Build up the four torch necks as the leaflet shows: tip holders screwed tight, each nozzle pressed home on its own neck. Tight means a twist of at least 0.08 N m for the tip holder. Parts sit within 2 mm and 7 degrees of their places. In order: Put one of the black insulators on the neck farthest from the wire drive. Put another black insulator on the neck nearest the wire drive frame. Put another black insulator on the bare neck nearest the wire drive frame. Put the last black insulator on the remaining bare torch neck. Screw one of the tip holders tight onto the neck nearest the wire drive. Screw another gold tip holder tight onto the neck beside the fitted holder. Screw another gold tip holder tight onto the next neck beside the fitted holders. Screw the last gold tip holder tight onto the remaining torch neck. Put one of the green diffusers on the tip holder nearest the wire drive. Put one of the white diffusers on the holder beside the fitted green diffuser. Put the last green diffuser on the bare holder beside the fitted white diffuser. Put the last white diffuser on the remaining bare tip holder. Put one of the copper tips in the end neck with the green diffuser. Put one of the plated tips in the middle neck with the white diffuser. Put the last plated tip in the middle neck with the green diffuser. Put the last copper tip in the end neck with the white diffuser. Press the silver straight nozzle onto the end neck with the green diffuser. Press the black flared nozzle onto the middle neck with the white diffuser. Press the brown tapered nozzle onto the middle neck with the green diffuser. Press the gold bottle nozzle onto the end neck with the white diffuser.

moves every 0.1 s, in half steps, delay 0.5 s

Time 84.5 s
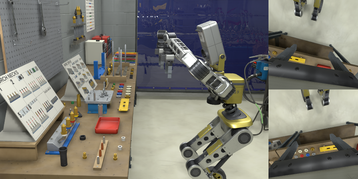C517 R543596694500600500501500400110e570574753 L547595627500600500502500400110e578573571

hold
R500496500 L500496500
R500486500e500486500 L500486500e500486500
R500472500e500472500 L500472500e500472500
R500460500e500460500 L500460500e500460500
R500452500e500456498 L500452500e500456502
R500448500e500454496 L500448500e500454504
R500454500e500456498 L500454500e500456502
R500458500e500458500 L500458500e500458500
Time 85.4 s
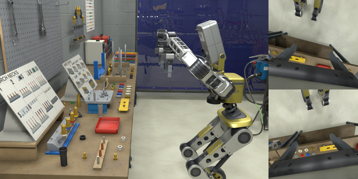C517 R543592694500600500501500400110e570571752 L547591627500600500502500400110e578570571

R500460500e500458500 L500460500e500458500
R500458500e500458500 L500458500e500458500
R500458500e500458500 L500458500e500458500
R500460500e500458500 L500460500e500458500
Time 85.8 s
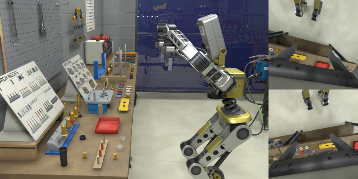C517 R543583694500600500501500400110e570563752 L547582627500600500502500400110e578562572

R500460500e500458500 L500460500e500458500
R500458500e500458500 L500458500e500458500
R500458500e500458500 L500458500e500458500
R500460500e500460500 L500460500e500460500
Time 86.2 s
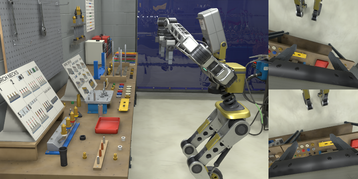C517 R543573694500600500501500400110e570552752 L547572627500600500502500400110e578551572

R500466500e500462502 L500466500e500462498
R500476500e498468506 L500476500e498468494
hold
hold
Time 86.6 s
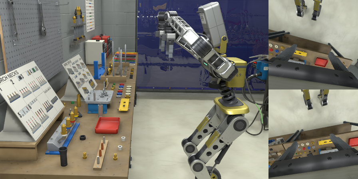C517 R543564694500600500501500400110e570543752 L547563627500600500502500400110e578542572

hold
hold
hold
hold
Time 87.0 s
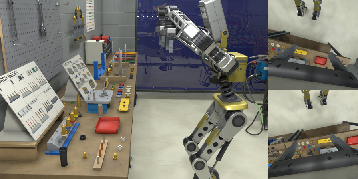C517 R543559694500600500501500400110e570537753 L547558627500600500502500400110e578536571

B502500505
B506500515
B511500526
R498500498 L498500498 B515501536
R498500498 B519501546
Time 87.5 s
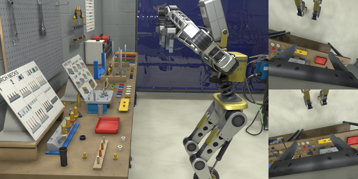C517 R543559694500600500501500400110e570537753 L547558627500600500502500400110e578536571

L500500498 B523501555
B526501563
B529502569
R500500498 L500500498 B531502574
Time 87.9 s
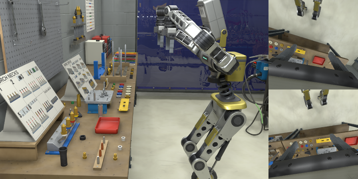C517 R538559687500600500508500400110e560537747 L546558621500600500509500400110e581536567

B532502577
R500500498 B533502580
B533503581
B533503581
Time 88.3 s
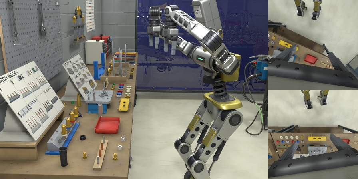C517 R525559667500600500526500403110e536537730 L545558603500600500526500404110e589536556

B532503578
B531502575
B529502569
B526501563
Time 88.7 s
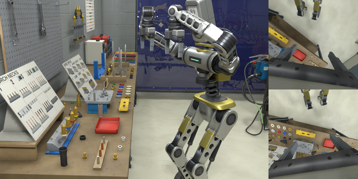C517 R514559638500600500548500412110e510537702 L549558581500600500548500412110e602536546

B523501556
B520501548
B516501538
R500500502 B511500527
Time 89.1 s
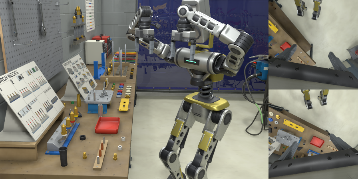C517 R510559612500600500564500424110e496537678 L556558563500600500565500424110e613536540

B506500516
R498498504 L498498504 B503500505
B507500491
B517499475
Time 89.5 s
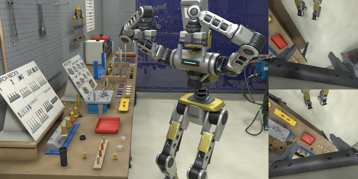C517 R511559589500600500577500436110e484537648 L564558549500600500577500436110e627536536

R496502500 B529499459
B538498445
L496502498 B545498436
R498500502 B548497431
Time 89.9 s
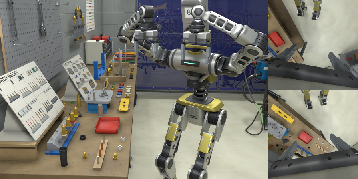C517 R511559587500600500578500437110e483537644 L565558547500600500578500437110e627536534

B548497431
L498500502 B544497435
B538498444
B529499456
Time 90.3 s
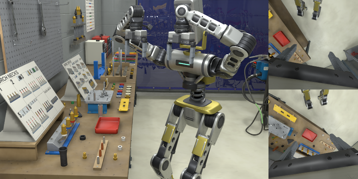C517 R493559589500600500567500426110e474537651 L540558541500600500568500426110e600536520

L504500500 B519499472
R504498498 B508499488
L506498498
hold
